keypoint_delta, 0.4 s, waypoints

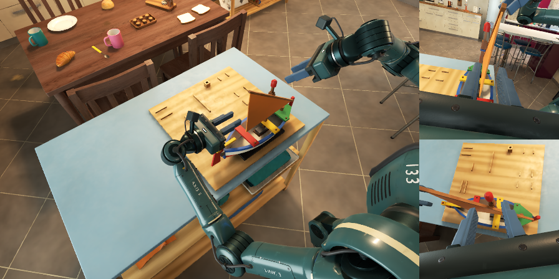R 223 467 549, -57 74 36, 53 0 85, 38. L 50 556 459, 80 7 59, 59 4 -81, 26. Base. Camera 820, -3 82 57, 100 4 0

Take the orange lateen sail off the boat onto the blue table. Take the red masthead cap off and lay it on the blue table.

R461548524499499500499499500 L562504544500497503499498502 B500500500
